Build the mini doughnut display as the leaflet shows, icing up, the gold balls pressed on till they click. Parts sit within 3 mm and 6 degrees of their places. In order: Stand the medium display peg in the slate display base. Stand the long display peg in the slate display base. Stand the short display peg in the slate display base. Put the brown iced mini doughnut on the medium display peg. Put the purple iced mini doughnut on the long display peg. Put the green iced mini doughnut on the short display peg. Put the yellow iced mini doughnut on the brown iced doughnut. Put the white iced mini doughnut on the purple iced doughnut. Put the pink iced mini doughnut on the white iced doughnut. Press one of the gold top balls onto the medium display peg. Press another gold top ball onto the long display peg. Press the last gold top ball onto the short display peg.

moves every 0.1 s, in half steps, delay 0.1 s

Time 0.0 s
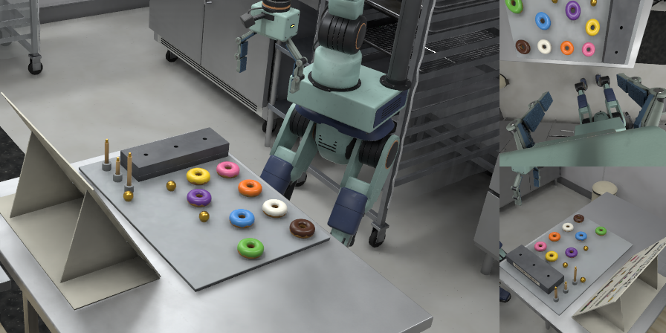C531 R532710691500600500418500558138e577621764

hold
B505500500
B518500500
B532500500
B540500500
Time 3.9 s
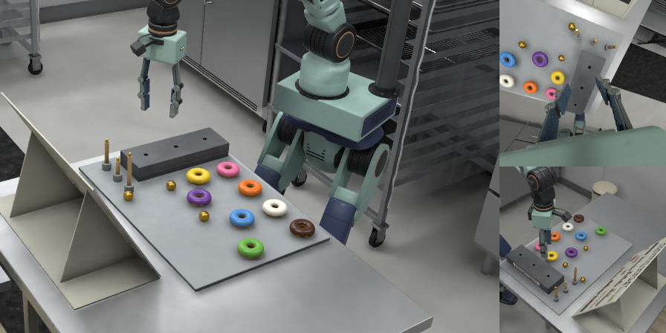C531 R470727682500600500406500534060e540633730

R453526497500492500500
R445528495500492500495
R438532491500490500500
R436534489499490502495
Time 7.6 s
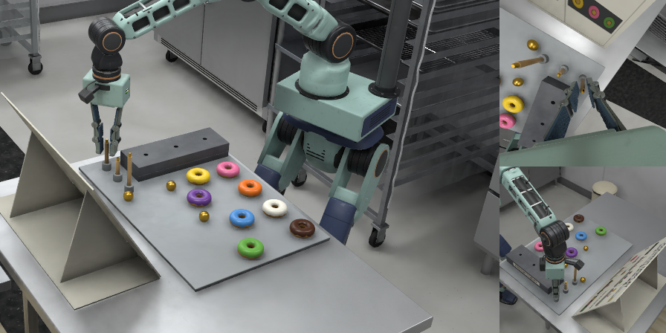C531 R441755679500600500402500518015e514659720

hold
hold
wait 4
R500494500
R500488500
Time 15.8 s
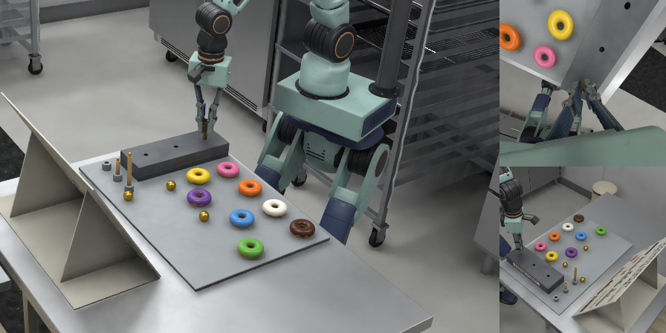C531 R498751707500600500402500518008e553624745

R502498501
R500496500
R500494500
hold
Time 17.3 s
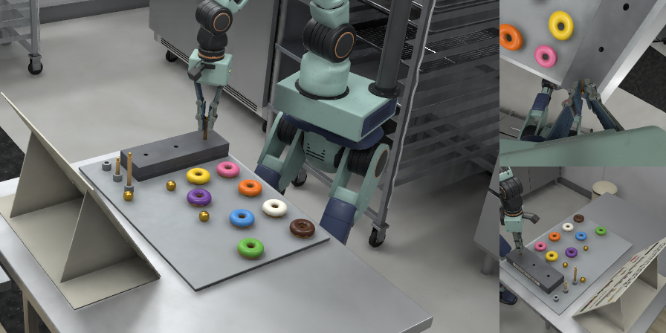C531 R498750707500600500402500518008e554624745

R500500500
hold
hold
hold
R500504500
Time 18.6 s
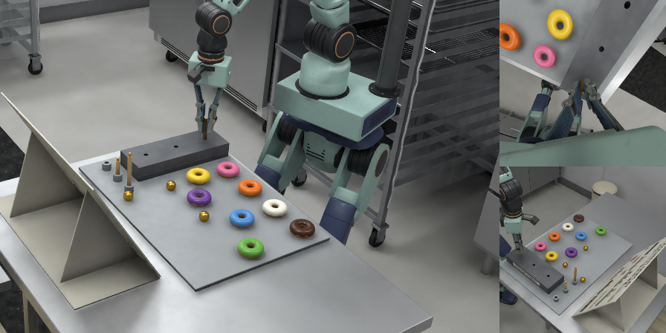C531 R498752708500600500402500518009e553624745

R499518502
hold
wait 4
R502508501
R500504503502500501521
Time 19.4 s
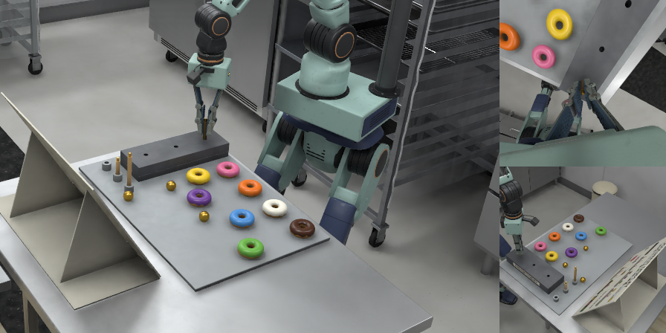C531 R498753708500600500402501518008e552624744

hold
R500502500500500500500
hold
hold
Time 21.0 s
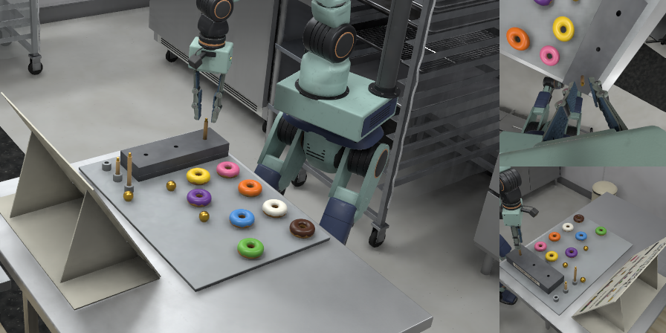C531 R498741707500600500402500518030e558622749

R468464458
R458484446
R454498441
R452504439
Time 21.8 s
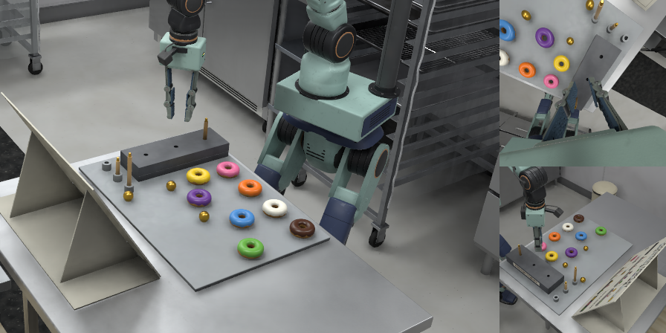C531 R481732687501600500402501518030e545629736

R454500441e466536451
R454498441
R454498441
R452500444
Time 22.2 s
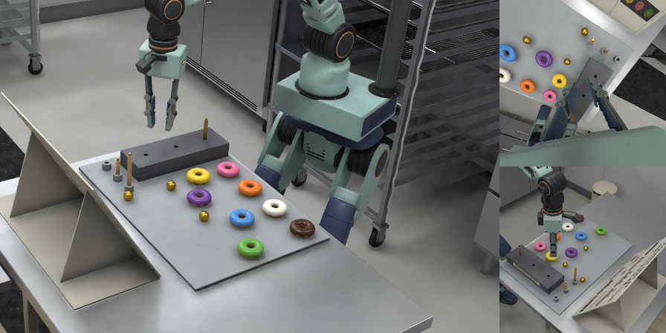C531 R471732674501600500402501518030e537637725

R452504444
R454512443
R460526450
R474544467
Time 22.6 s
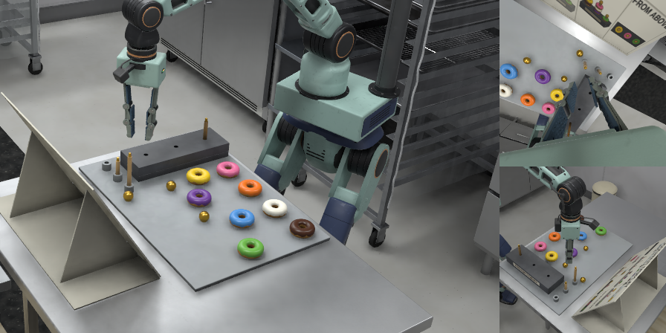C531 R460733661501600500402500518030e527649716

R488558486
R497556498
R500548500
R501538498
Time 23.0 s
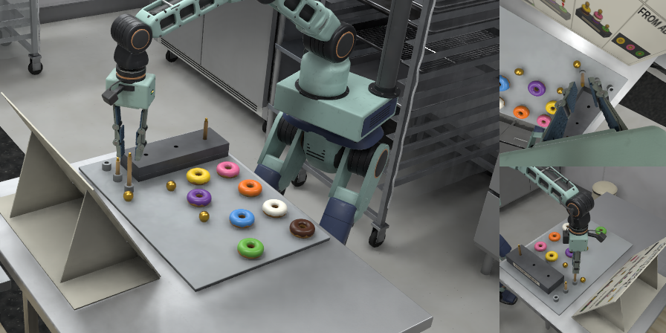C531 R457744657500600500402500518030e523657712

R501532498
R500524500
R500514500
R500506500
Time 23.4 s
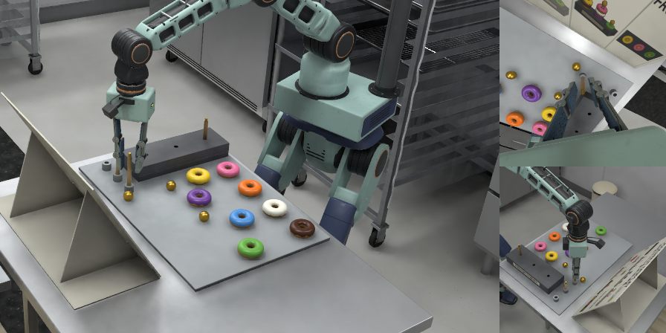C531 R457751657500600500402500518030e522658711

hold
hold
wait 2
R500500500500500500470
hold
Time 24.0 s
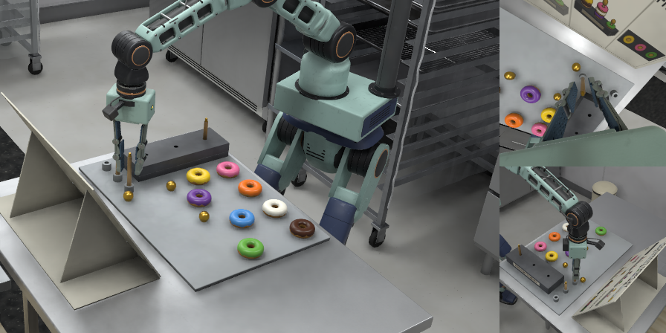C531 R457752657500600500402500518030e522658711

hold
hold
hold
hold
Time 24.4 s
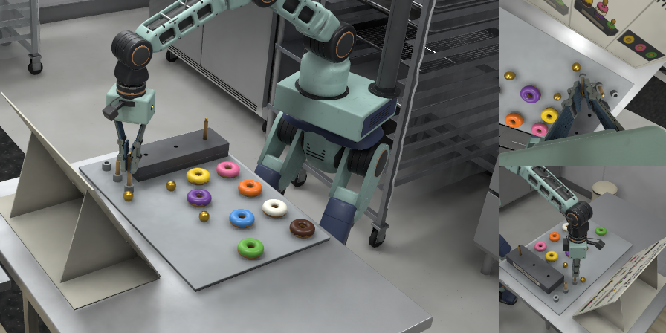C531 R457752657500600500402500518009e522658711

hold
hold
R500494500
R500488500
R500478500
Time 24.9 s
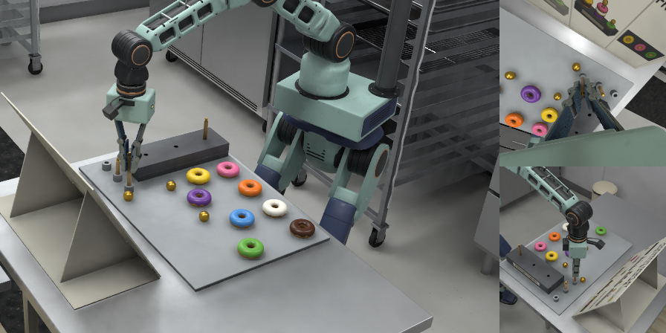C531 R457751657500600500402500518008e522658711

R500472500
R499462502
R499452502
R502442504
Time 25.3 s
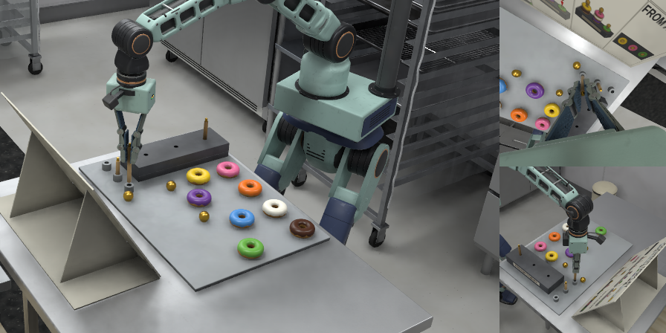C531 R457744657500600500402500518008e523657712

R507438510
R521450529
R531464549
R539480562
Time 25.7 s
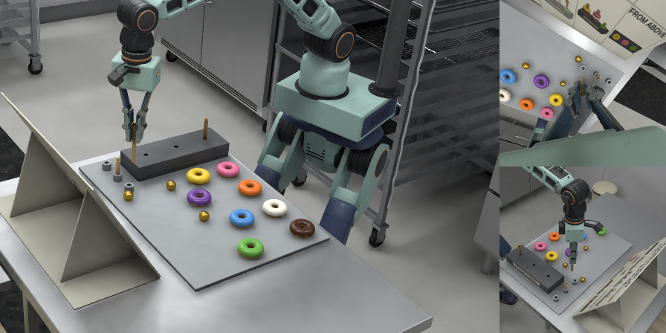C531 R460733661500600500402500518008e526651716

R544492566
R543498567
R542500566
R542500566
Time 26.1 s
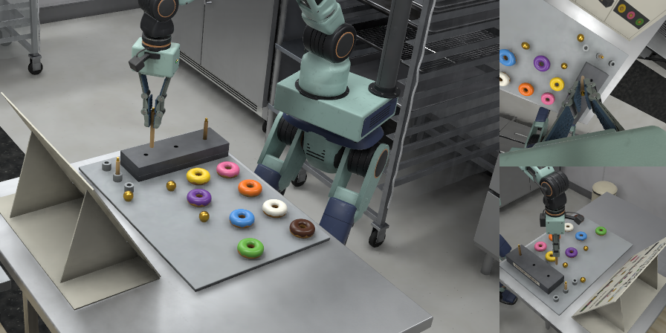C531 R469731675499600499402500518008e535638726

R542500566
R539500562
R537504558
R529516545
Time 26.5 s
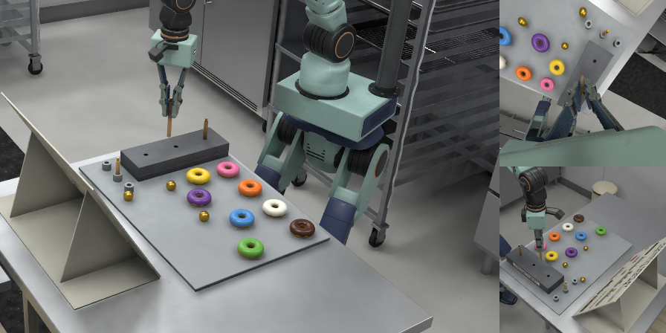C531 R478731689500600499402500518008e544629736

R520528534
R507532517
R501528506
R500522500
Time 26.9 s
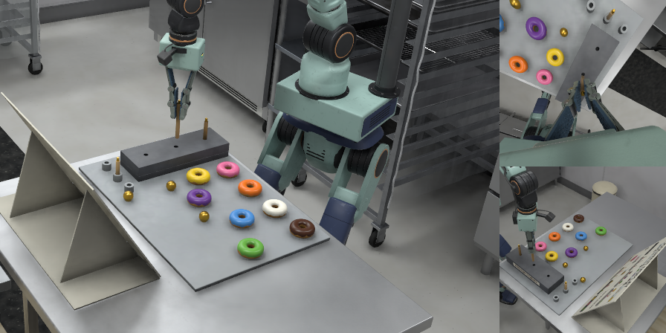C531 R481737695500600500402500518008e547627739

R501516498
R501508498
R500504500
hold
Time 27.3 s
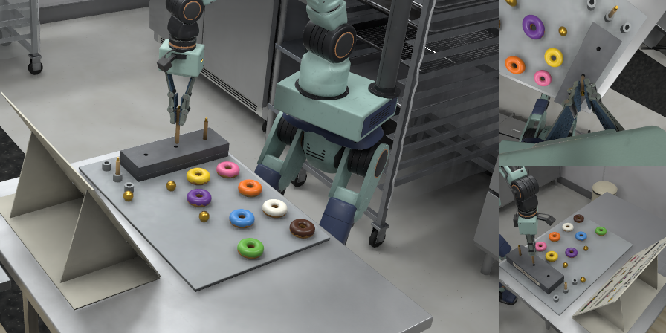C531 R481740695500600500402500518008e546628738

R500500500
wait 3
R497502500
R497504500
R497506500
R500506500
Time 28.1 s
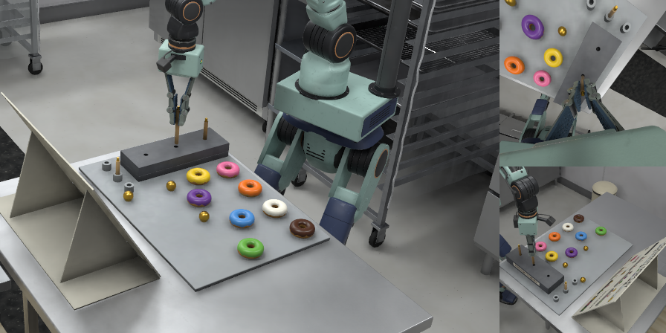C531 R481740695500600500402500518008e545628738

R500508500
R500508500
R500506500
R498504499
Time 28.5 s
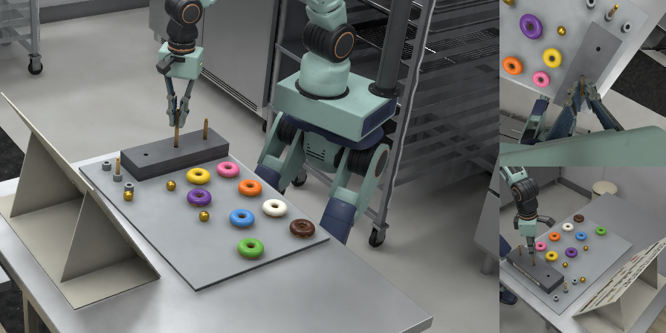C531 R481742695500600500402500518008e545628738

R498506499
hold
R500504500
hold
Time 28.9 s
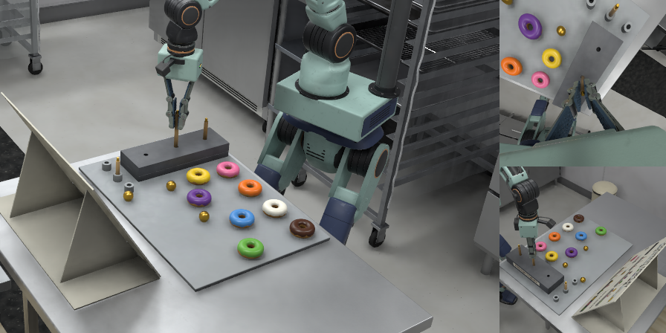C531 R481743695500600500402500518008e544629737

hold
hold
R500504500
R502510501
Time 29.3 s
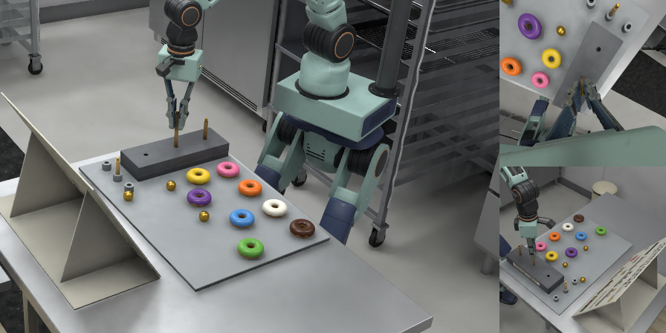C531 R481743695500600500402500518008e544629737

R502516501
R500518500
R498516499
R498512499
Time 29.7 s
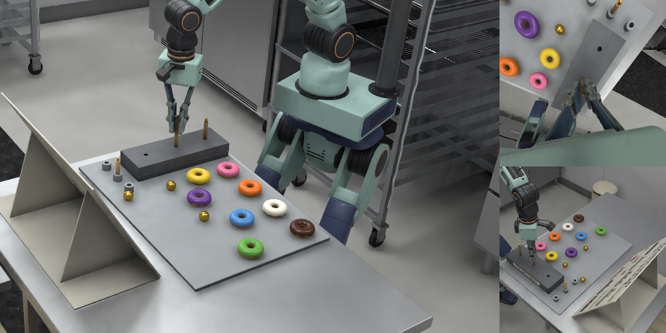C531 R481747695500600500402500518008e543629736

R500512500
R500512500
hold
hold
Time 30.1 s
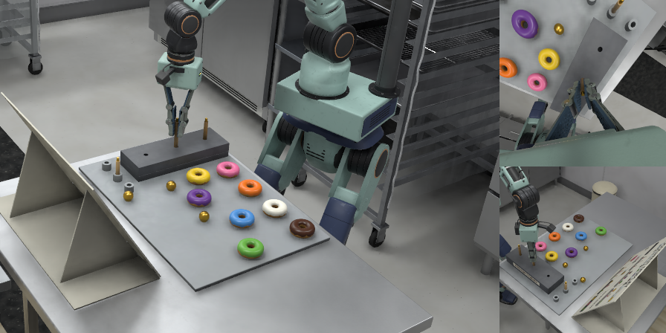C531 R481748695500600500402500518008e542630736

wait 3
R500506500
R500504500500500500517
hold
R500502500
hold
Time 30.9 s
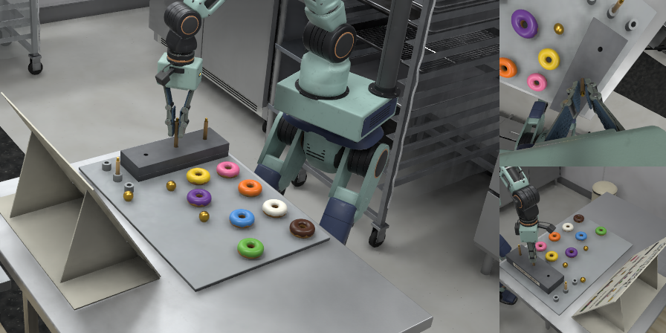C531 R481749695500600500402500518016e542630736

hold
hold
R500496500
R500488500
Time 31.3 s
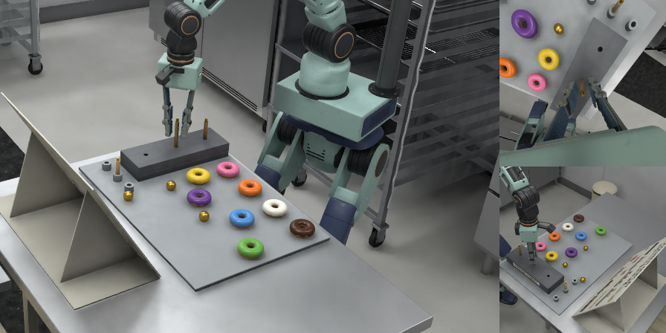C531 R481748695500600500402500518026e542630736

R500478500
R500472500
R500464500
R501456498
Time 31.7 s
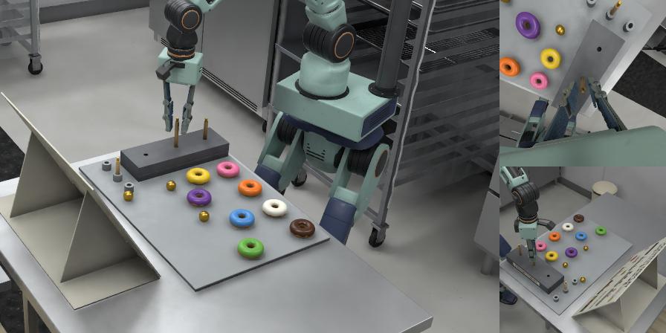C531 R481744695500600500402500518026e544629737

R500448497
R490444493
R472460478
R453486462
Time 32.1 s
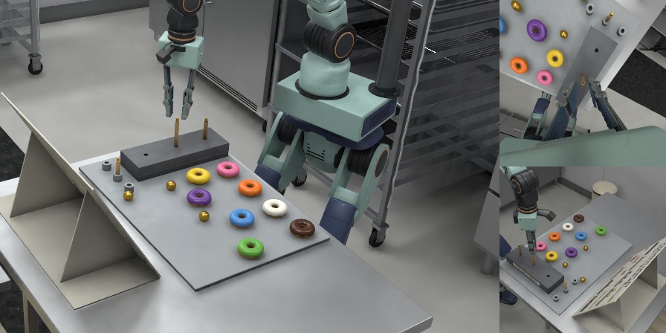C531 R480733694500600500402500518026e547627739

R443508452
R443520452
R444526451
R444526451
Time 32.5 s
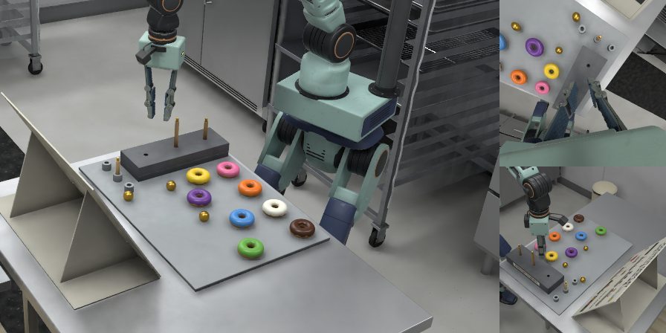C531 R469733685501600500402501518026e537634732

R446524452
R445522454
R445526456
R448534459
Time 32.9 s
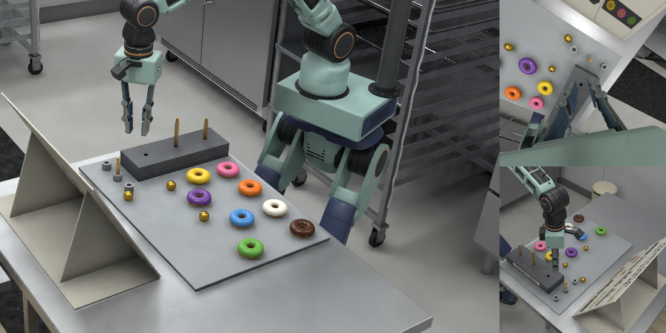C531 R457738675501600500402501518026e526645723

R463548469
R479556481
R493554493
R498548499
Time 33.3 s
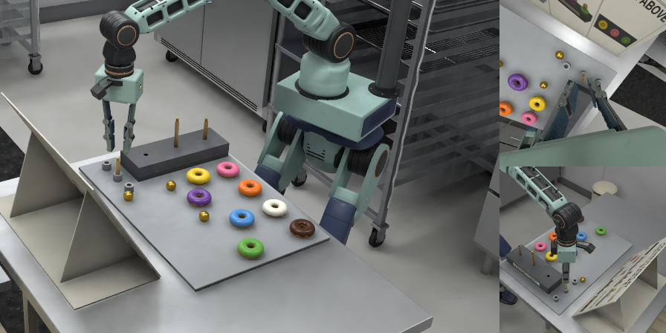C531 R449749668501600500402501518026e518658717

R502540501
R502532501
R501522498
R501514498
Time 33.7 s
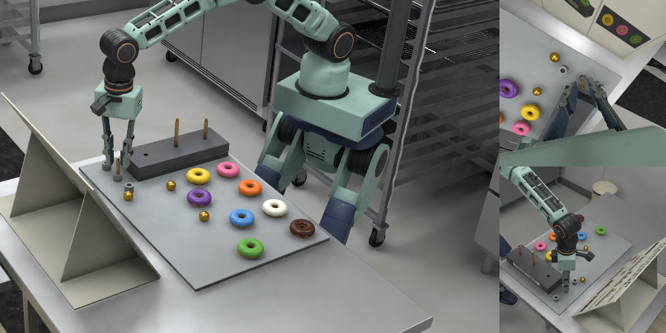C531 R449757668500600500402500518026e517659716

hold
R500502500
hold
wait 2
R499500502500500500474
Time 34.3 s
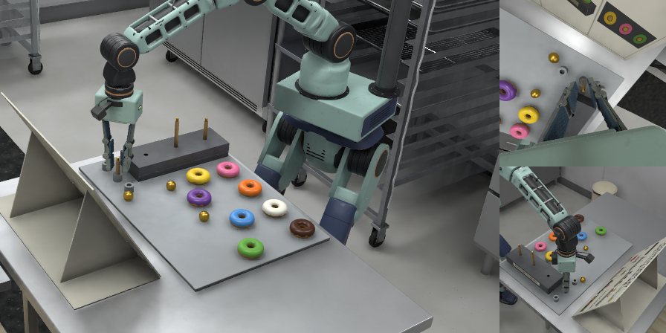C531 R449759668500600500402500518026e517660716

hold
hold
hold
hold
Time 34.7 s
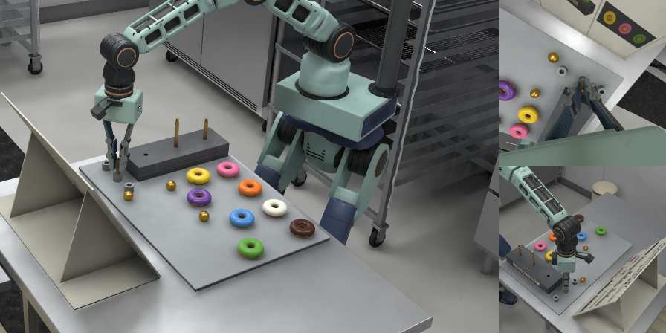C531 R449759668500600500402500518009e517660716

hold
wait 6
R498494499
R500488497
R500480500
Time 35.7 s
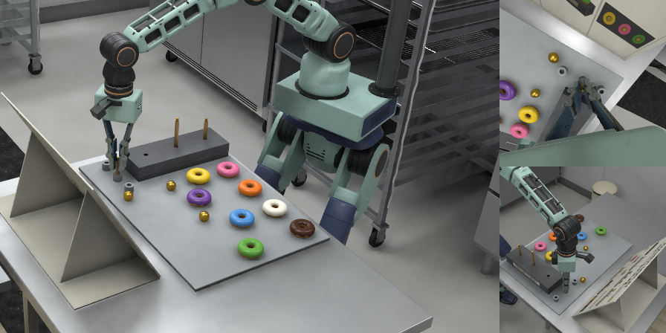C531 R449758668500600500402500518008e517659716

R500474500
R500464500
R500456500e510488500
R504450505
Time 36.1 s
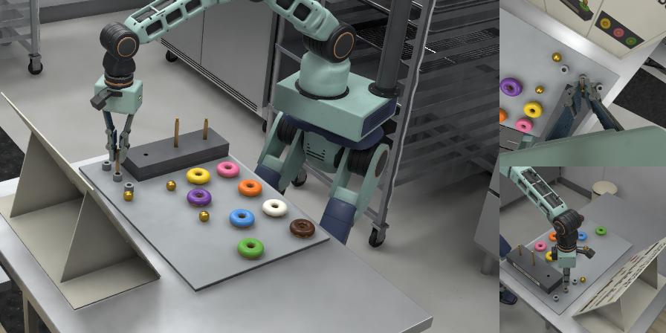C531 R449750668500600500402500518008e518657716

R509446511
R525458527
R537474541
R545488547
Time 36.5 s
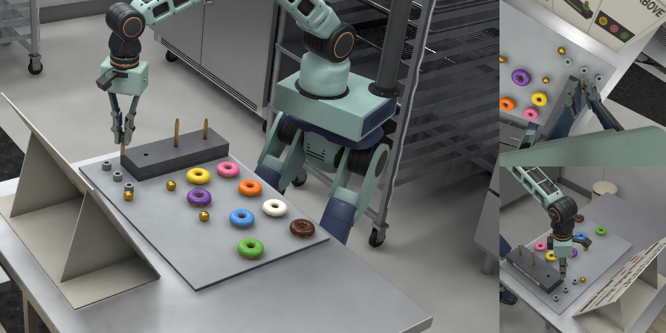C531 R452742672500600499402500518008e522651719

R545496544
R540504538
R532510530
R521516519
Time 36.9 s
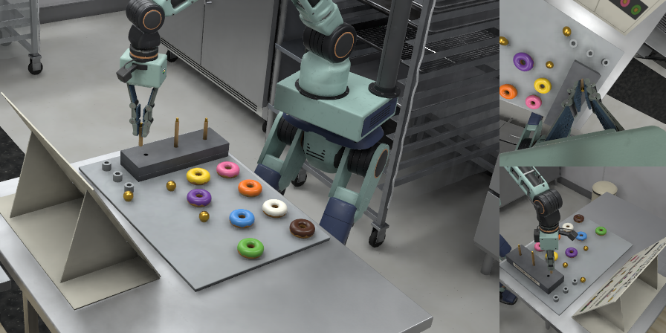C531 R462741681500600499402500518008e530641726

R511522508
R505520503
R502514501
R500508500
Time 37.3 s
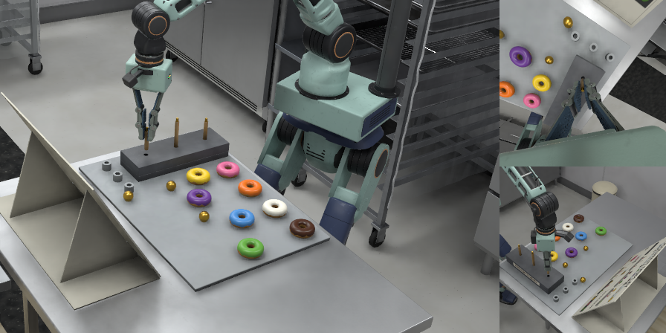C531 R464745683500600500402500518008e531639727

hold
hold
R500500500
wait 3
R500502500
R497506500
R497508500
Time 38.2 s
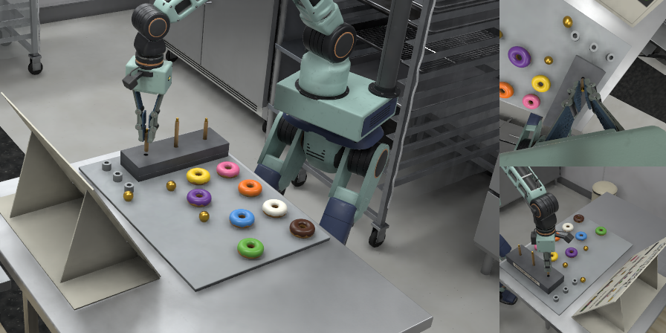C531 R464746683500600500402500518008e531640726

R500508500
R501508498
R501506498
R500506500
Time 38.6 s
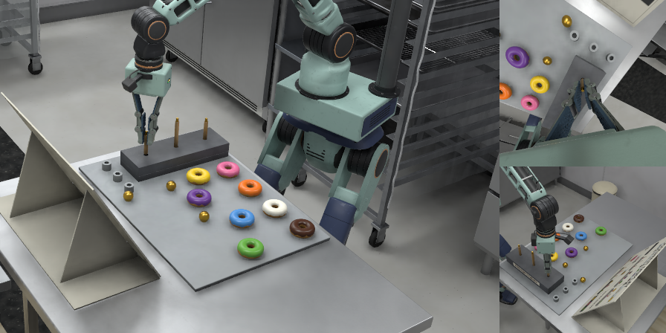C531 R464748682500600500402500518008e530641726

R502506501
R502506501
R500506500
hold
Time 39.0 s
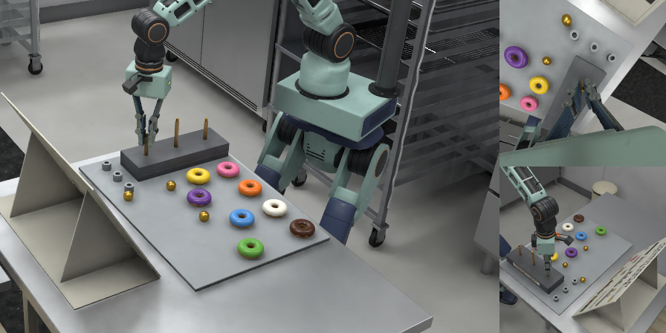C531 R464749683500600500402500518008e530641726

hold
hold
R500504500
R499510502
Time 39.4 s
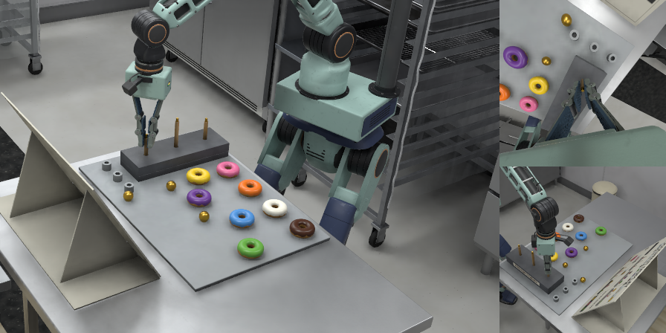C531 R464750683500600500402500518008e530641726

R499518502
R499520502
R500516500
R498512499
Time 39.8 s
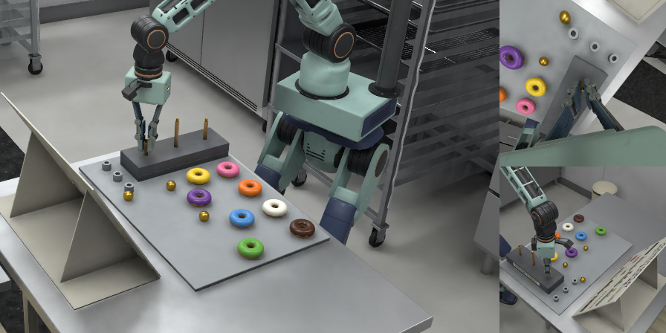C531 R464754683500600500402500518008e529642725

R500510500
R500508500
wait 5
R500504500
R500502500500500500517
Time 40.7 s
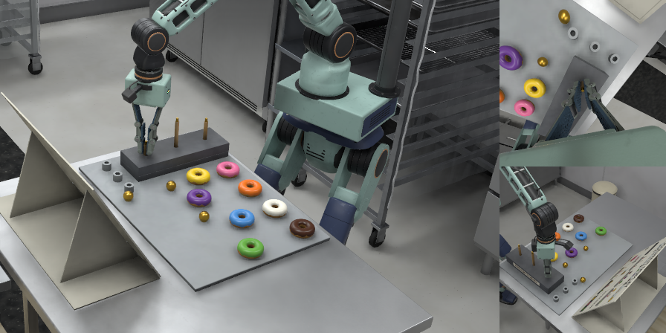C531 R464755683500600500402500518008e528642725

hold
hold
hold
hold
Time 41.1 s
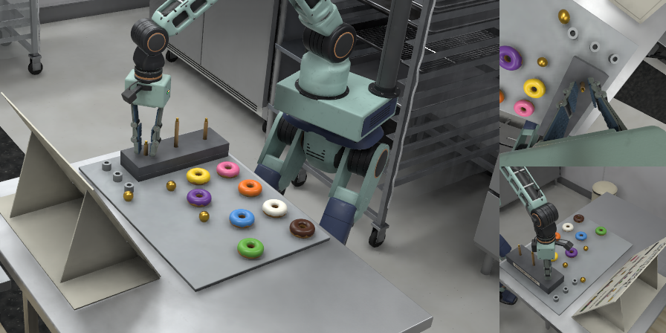C531 R463755683500600500402500518026e528642725

hold
R500492500
R500486500
R499476502
R499468502
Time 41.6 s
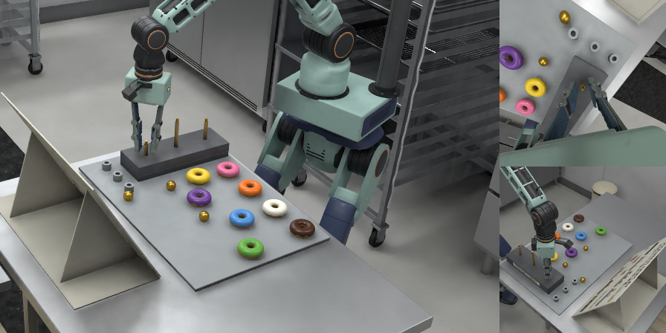C531 R464753683500600500402500518026e529642725

R500456500
R505450496
R519452487
R539460476500500500506
